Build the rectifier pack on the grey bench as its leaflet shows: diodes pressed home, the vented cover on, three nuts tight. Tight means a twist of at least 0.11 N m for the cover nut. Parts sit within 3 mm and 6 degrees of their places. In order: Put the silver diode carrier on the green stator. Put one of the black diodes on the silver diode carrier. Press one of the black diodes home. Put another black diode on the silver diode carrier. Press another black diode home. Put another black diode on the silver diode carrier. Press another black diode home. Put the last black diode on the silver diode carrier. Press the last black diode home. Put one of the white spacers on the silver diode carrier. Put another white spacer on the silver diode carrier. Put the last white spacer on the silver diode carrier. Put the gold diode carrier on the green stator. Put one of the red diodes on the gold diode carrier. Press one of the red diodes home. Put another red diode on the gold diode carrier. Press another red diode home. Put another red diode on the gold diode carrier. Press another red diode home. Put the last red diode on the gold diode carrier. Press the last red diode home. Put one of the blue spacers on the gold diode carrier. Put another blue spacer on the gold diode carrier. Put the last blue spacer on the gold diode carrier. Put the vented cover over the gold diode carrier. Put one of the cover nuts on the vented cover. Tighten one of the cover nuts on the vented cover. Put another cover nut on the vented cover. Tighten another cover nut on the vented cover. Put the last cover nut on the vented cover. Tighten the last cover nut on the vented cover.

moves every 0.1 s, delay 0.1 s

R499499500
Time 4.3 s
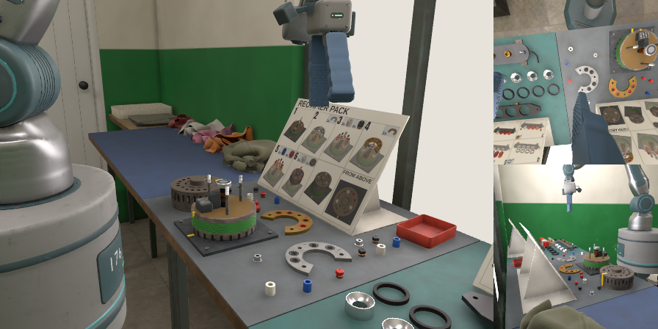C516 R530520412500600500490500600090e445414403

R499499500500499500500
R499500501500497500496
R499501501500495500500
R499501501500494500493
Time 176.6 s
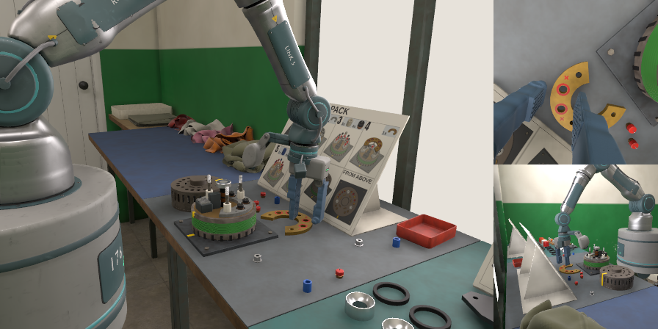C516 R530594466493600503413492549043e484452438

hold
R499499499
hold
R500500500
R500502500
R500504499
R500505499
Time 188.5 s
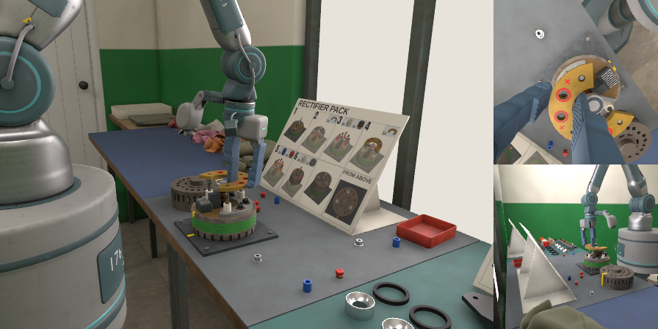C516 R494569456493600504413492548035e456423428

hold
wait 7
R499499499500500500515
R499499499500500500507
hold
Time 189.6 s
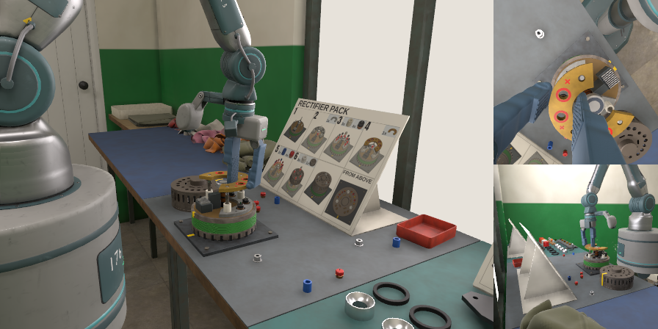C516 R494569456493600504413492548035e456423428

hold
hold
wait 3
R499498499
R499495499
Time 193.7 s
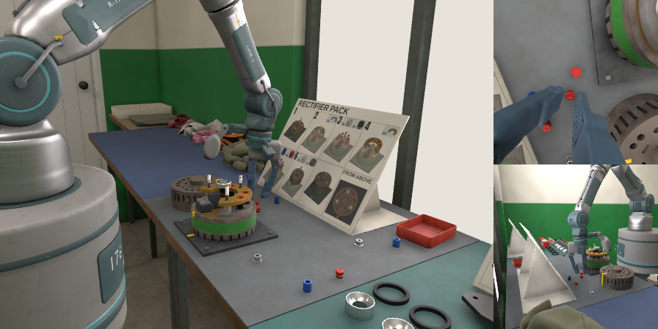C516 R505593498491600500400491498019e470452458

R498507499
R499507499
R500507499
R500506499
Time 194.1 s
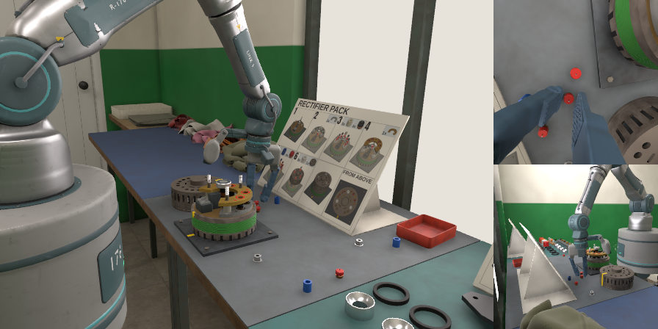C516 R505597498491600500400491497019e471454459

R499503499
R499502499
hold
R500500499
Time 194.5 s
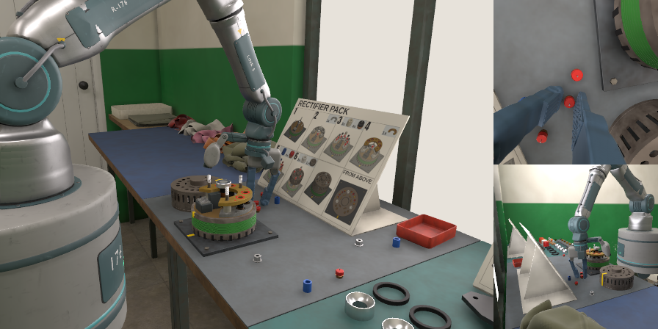C516 R505599498491600500400491497019e471456460

hold
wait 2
R499499499500500500496
hold
hold
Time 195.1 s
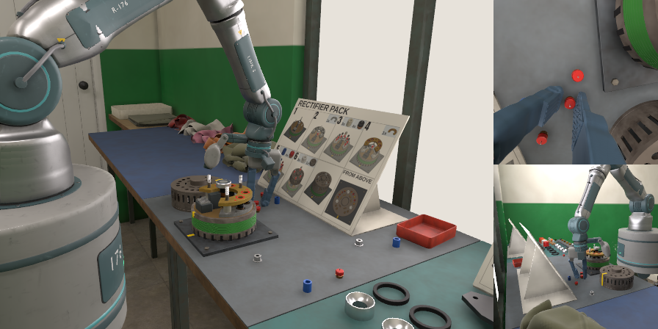C516 R505599498491600500400491497019e472456460

R499499499500500500506
hold
hold
R499499499500500500496
hold
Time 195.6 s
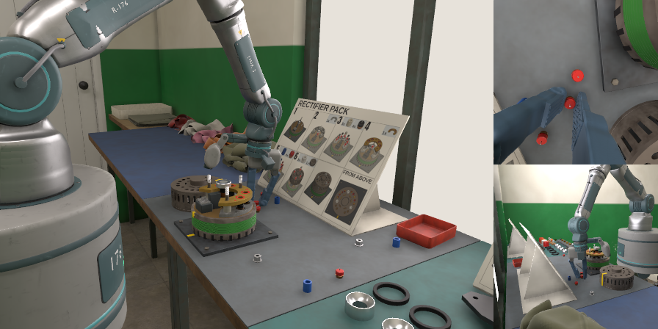C516 R505599498491600500400491497015e472456460

R499499499500500500496
hold
R499499499500500500496
hold
hold
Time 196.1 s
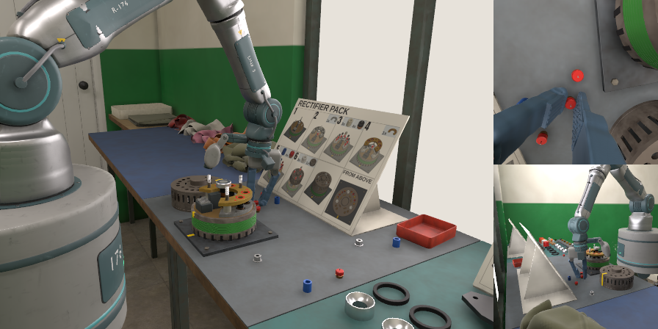C516 R505599498491600499400491497013e472456460

hold
R499493499
R499488499
R499483499
R499480498
R499475496
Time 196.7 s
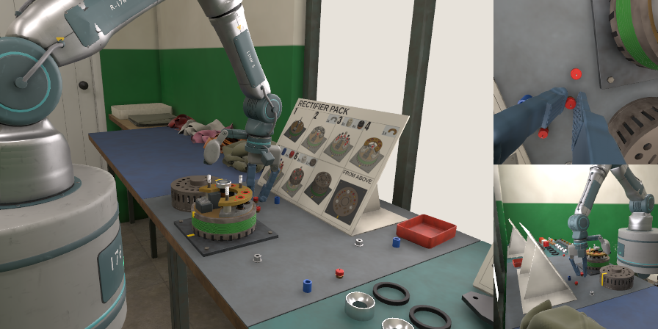C516 R505596498491600499400491497013e470454459

R498472494499501501500
R497467489
R497464484
R495463477499500501500
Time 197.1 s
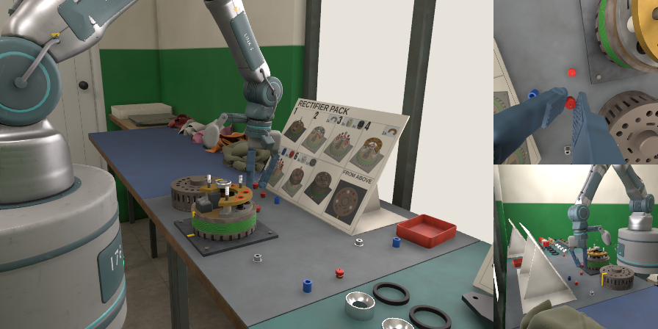C516 R504584495490600499400490498013e467446454

R493464472
R493467467499501502500
R493471464
R493478462
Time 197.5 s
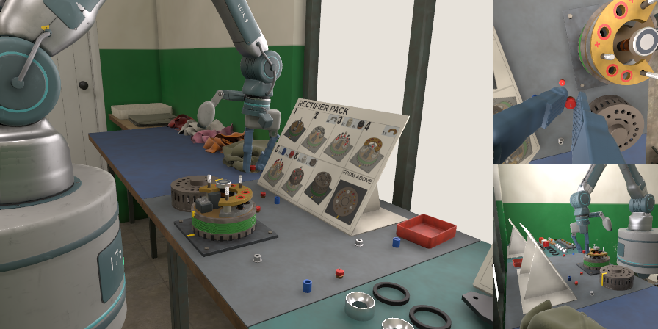C516 R502569484489599499401489498013e461434444

R492485463498500501500
R493493465
R494498469
R495501475499500501500
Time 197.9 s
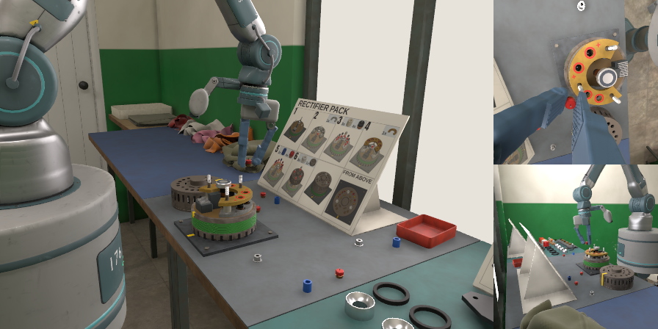C516 R499563469488599498401488499013e457426434

R496503480
R497506486
R497507490
R498504495500501500500
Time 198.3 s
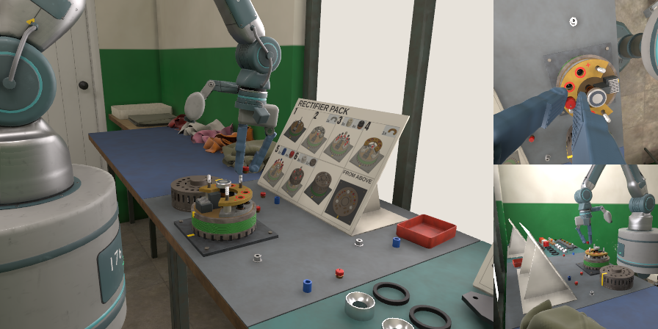C516 R498565460487599497401487499013e458425431

hold
R499499499
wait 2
R500501499501500499500
R500504500503499498500
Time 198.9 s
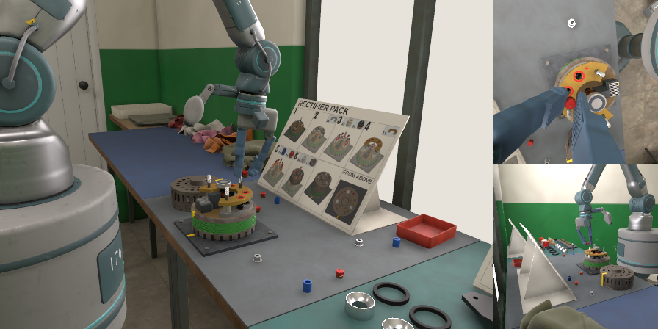C516 R497566459487599497401487500013e458426431

R499509500
R499512499501500499500
R499512499
R499511499
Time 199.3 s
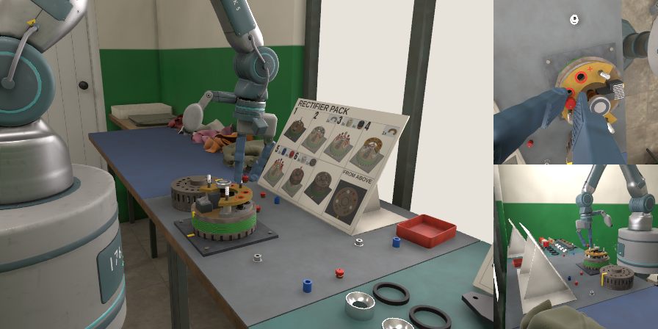C516 R498570460489599499401489499013e460427432

R499509499
R499506498
hold
R499500499
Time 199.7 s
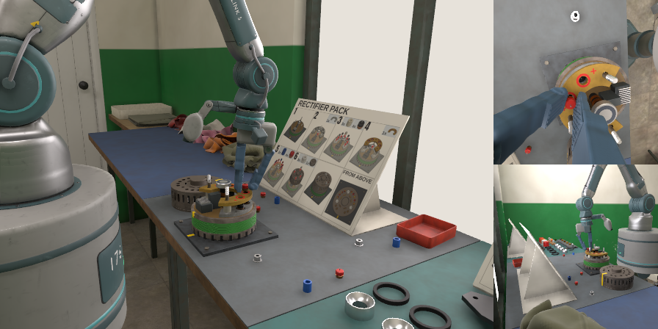C516 R498575460489599499401489499013e463429433

hold
hold
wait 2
R500499500
hold
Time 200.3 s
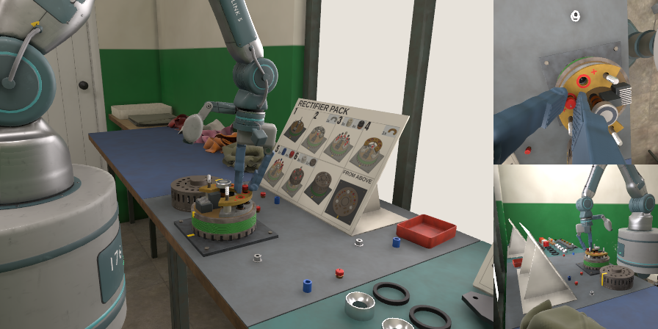C516 R498575460489599499401489499013e463429433

hold
R499500499
hold
R499500499
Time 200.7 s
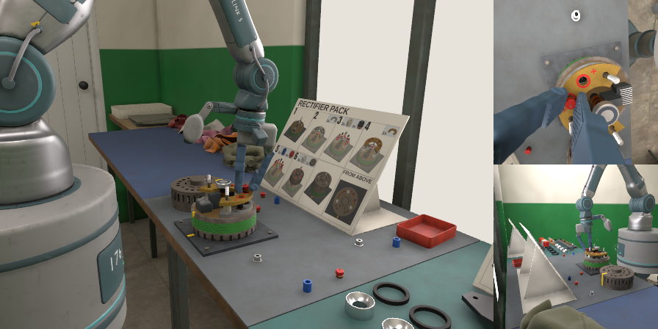C516 R498575460489599499401489499013e463430434

R499500499
hold
R499501499
hold
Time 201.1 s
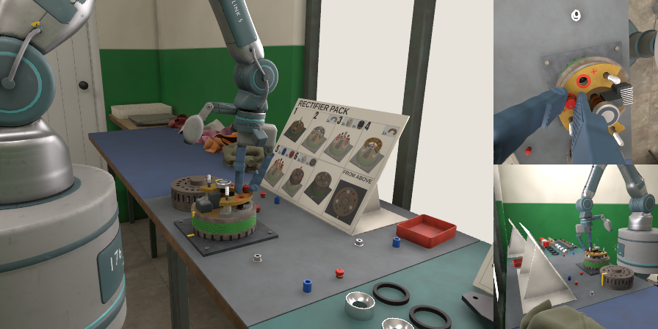C516 R498575460489599499401489499013e463430434

R499499499
hold
hold
hold
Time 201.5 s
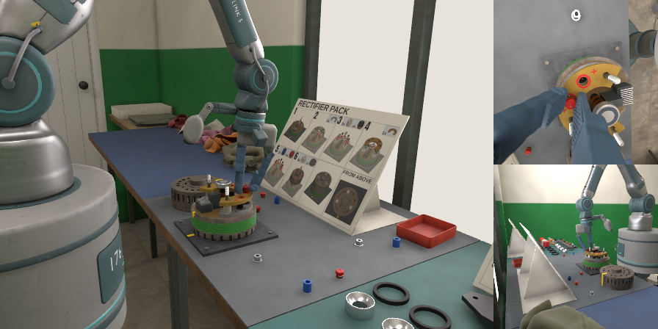C516 R498575460489599499401489499013e463430434

hold
hold
R499499499500500500515
R499499499500500500506
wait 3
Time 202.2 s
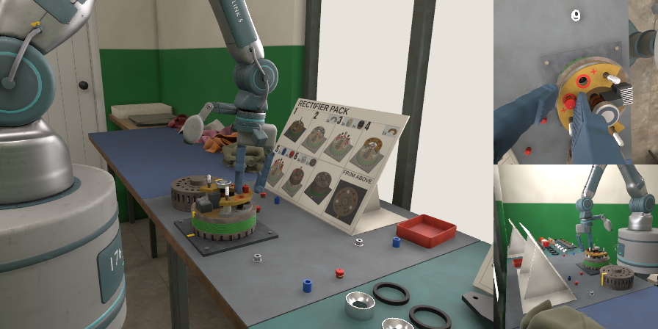C516 R498575460489599499401489499020e463430434

hold
hold
R499498499
R499497499
R499495499
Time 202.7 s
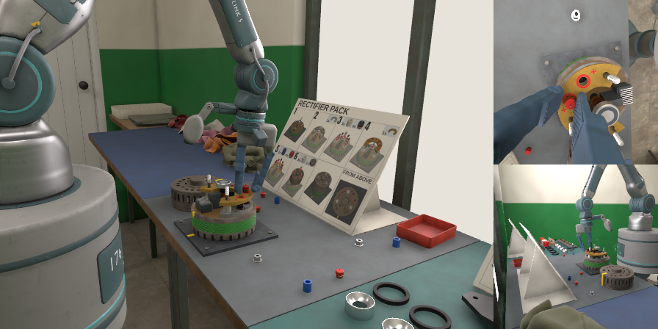C516 R498575460489599499401489499020e463430434

R499492499
R499490499
R499490499
R501493499501500499500
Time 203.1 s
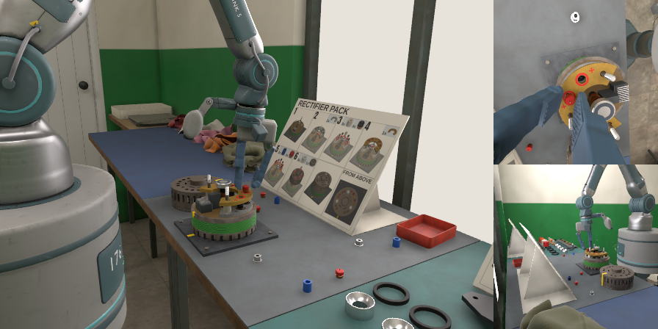C516 R498572460489599499401489499020e461428433

R503497500501500497500
R503499500500501495500
R503499500500501495500
R501499499
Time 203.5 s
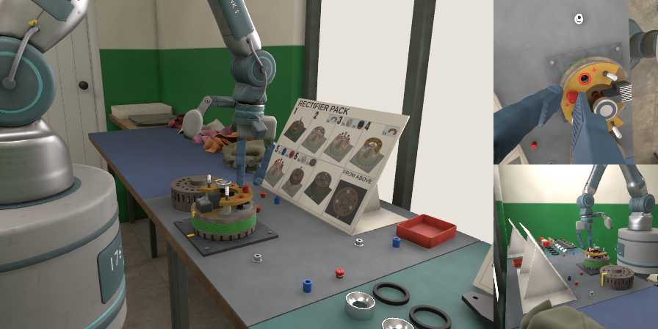C516 R499571460494600500400494500020e460427432

R500499498501500498500
hold
R499499499500500500500
hold
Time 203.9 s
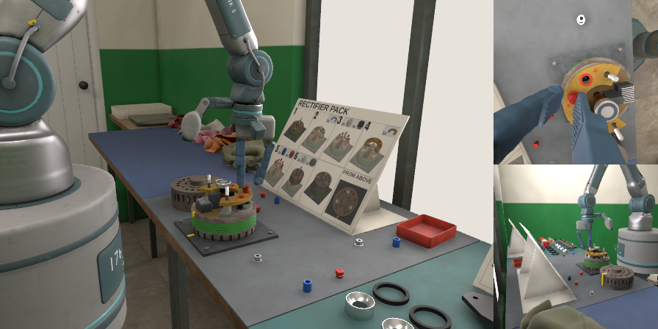C516 R499571460496600500400496500020e459426432

hold
hold
hold
R499500498
hold
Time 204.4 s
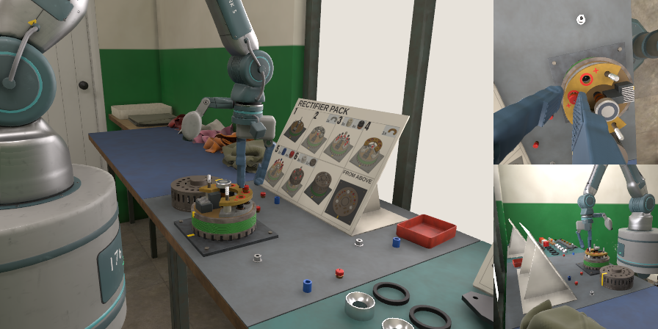C516 R499572460496600500400496500020e459427432

R499501499
R499501499
R500502499
hold
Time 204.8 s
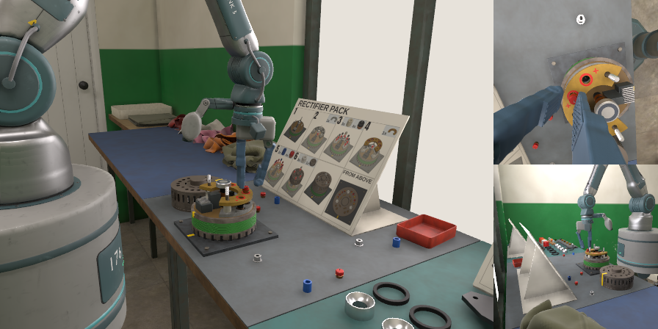C516 R499572460496600500400496500020e460427432

R499502499
hold
R500503499
R500503499
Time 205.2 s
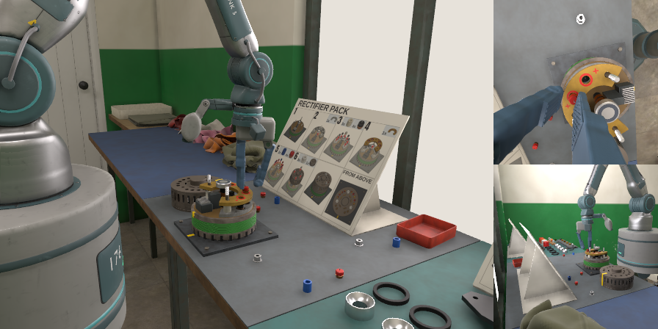C516 R499572460495600500400495500020e460427432

R500504499
R500504499
R500504499
R501505499
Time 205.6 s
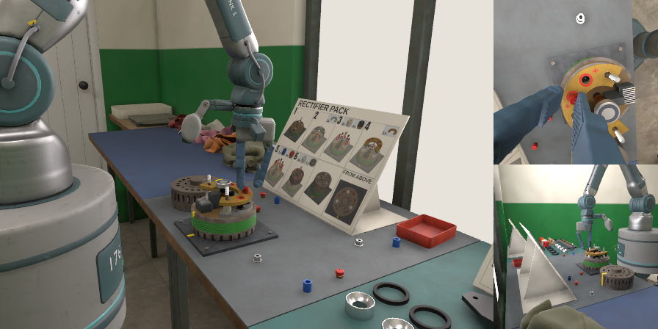C516 R499573460495600500400495500020e460427433

R501506499
R501506499
R501507499
R501507499
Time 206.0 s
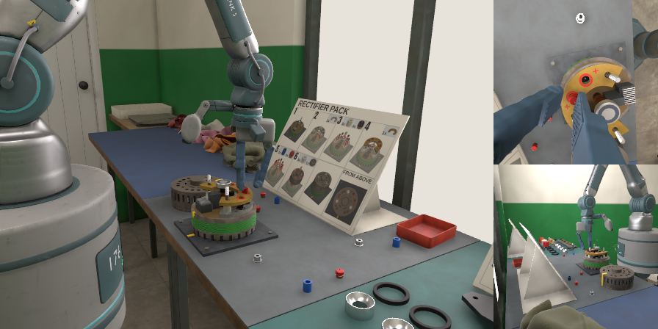C516 R499573460495600500400495500020e461428433

R500507499
R499508499
hold
R499509499
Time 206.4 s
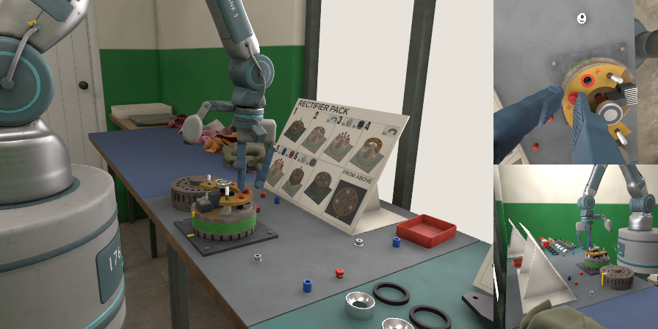C516 R500573460495600500400495500020e461428433

R499510499
hold
R500499500500500500500
R499499499
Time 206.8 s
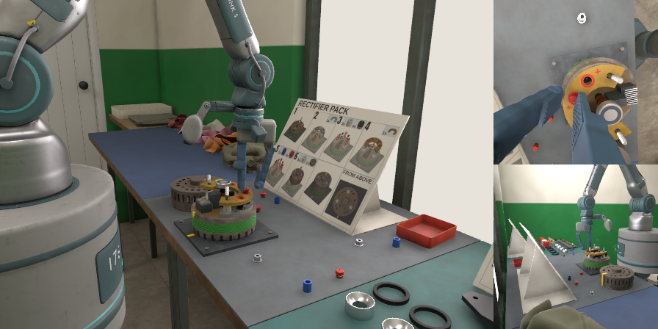C516 R500573460495600501400495500020e461428433

hold
hold
hold
hold
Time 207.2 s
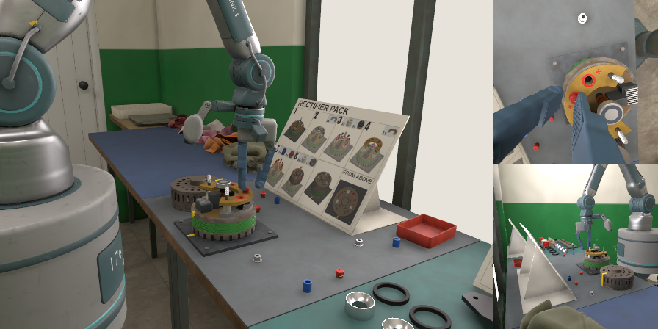C516 R500573460495600501400495500020e461428433

R497497499
R497493499
R498489499500502499500
R499487500500504500500
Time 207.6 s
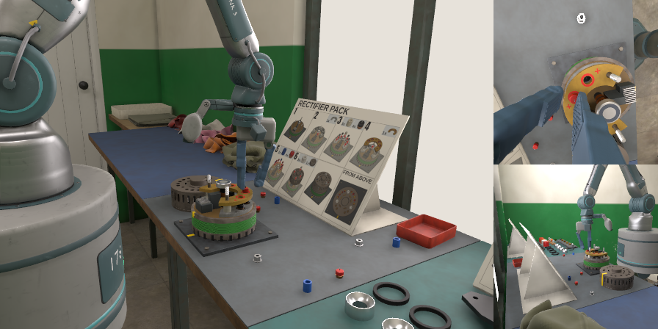C516 R499572460495600500400495500020e460427432

R500486502500507500500
R501486505500509500500
R502486509500511500500
R502488514500512501500
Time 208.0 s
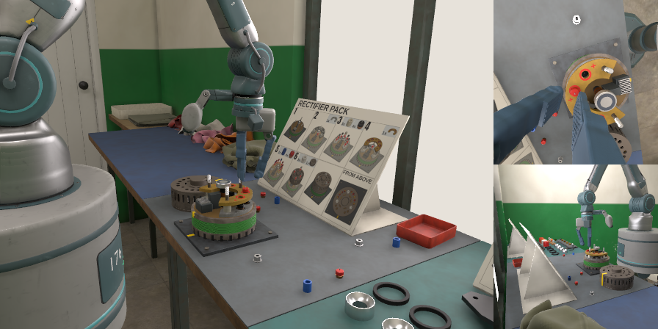C516 R500567461496600501401496509020e456424431

R503491519500513501500
R504493523500514501500
R505495526501515500500
R506497528501516500500
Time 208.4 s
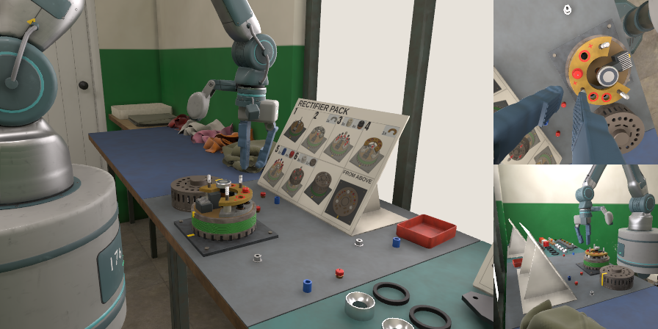C516 R501563469495600501404495529020e456425433

R506501530501516500500
R506505530501517500500
R505512526501518500500
R504519521501518500500
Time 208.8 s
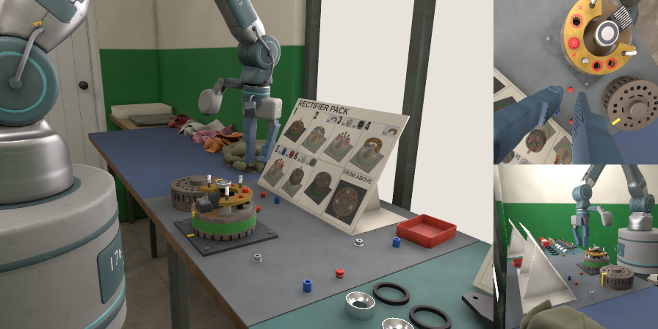C516 R505564482495600503414494551020e458429440

R503525514501517500500
R502527508502517500500
R501527503502516500500
R500525502501515500500
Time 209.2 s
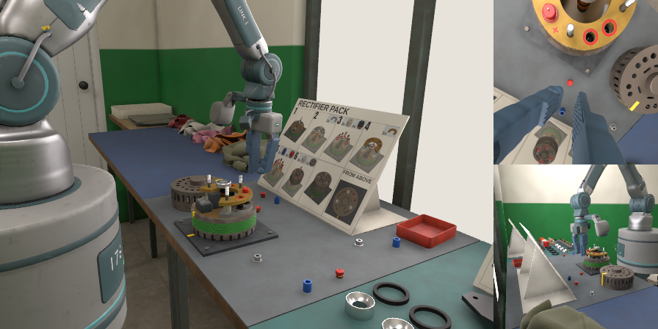C516 R506574489495600505431494572020e463436446

R499522501501514500500
R499520501501513500500
R499517499501512500500
R500515500501511500500
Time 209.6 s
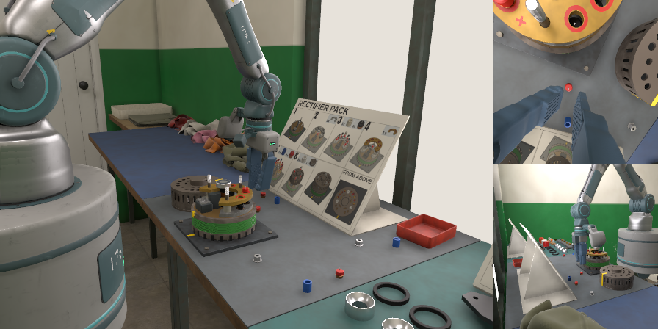C516 R506585490496600506448493585020e467442450

R500512499501510500500
R500510499501508499500
R499508498500505499500
R498507499500502500500
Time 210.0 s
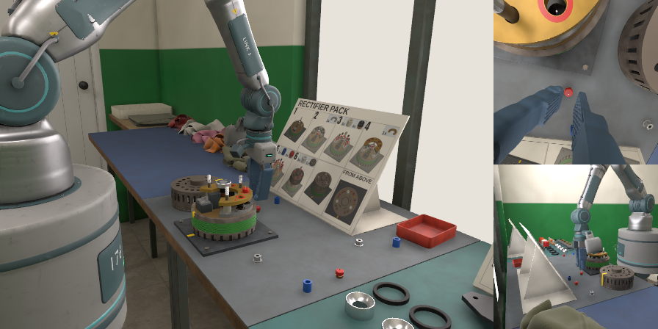C516 R507591490497600508461492592020e470446452

R499504499
hold
hold
hold
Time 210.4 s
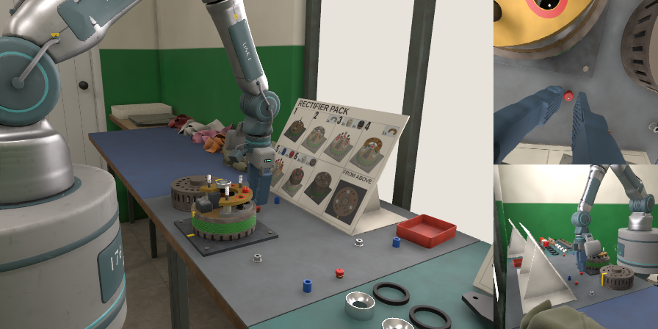C516 R507593490497600508463492592020e470447453

hold
R500500499
R500501499
R500503499500501500500
R500505499
R500506499
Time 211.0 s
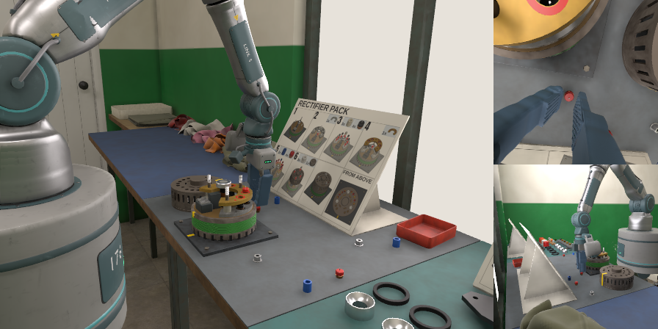C516 R507594490497600508463492593020e471448453

R499506499
R499505499
R499504499
R499503499
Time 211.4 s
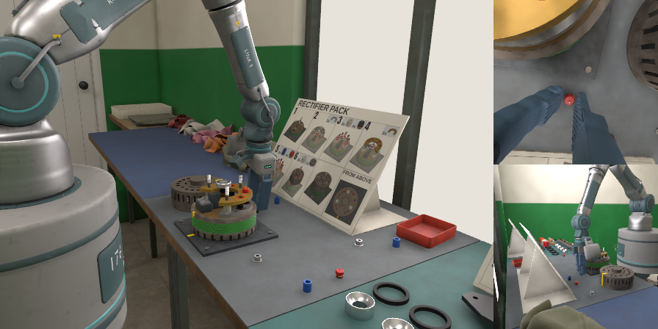C516 R507597490497600508463492593020e472450454

R499502498
hold
R499500499
hold
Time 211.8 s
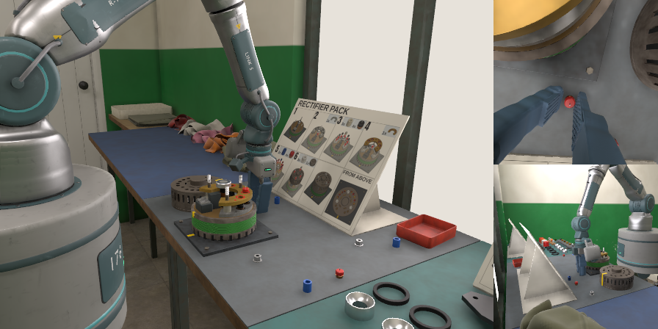C516 R507599490497600508463492593020e473451454

hold
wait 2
R500498498500500500496
hold
hold
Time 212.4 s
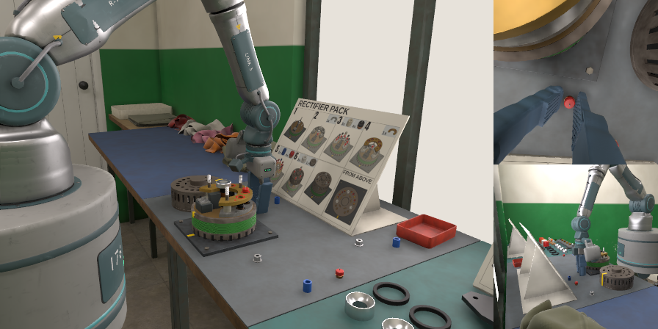C516 R507599490497600508463492593020e473452454

R499499499501500500495
hold
R499498498500500500496
hold
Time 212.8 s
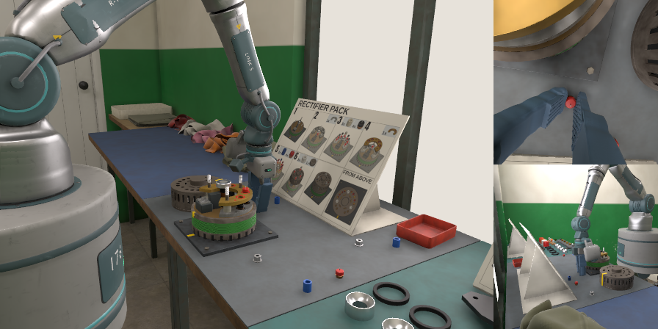C516 R507599490497600508463491593014e473451454

R499499499500500500496
hold
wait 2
R499493499
R499487499500499500500
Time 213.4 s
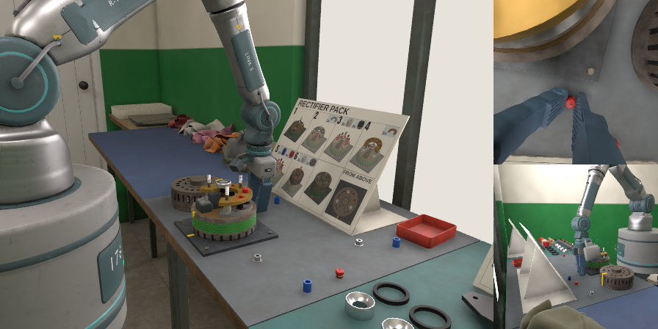C516 R507599490497600508463491593013e473451454

R499482499500497500500
R499480499500495501500
R499476497500493501500
R498472494500493501500
